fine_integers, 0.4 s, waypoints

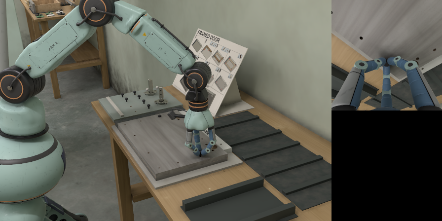R 446 -332 41, 0 -1 -100, 97 26 0, 6, tips 0 -11 145, 9 5 145, -10 6 146. Base. Camera -71 -1340 699, 34 84 -41, 92 -40 -5
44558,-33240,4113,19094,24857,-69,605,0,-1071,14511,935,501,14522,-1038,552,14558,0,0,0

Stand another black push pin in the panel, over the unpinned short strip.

44544,-33232,4129,19097,24860,-69,1601,0,-1537,14539,1314,730,14542,-1497,780,14579,0,-6,-1
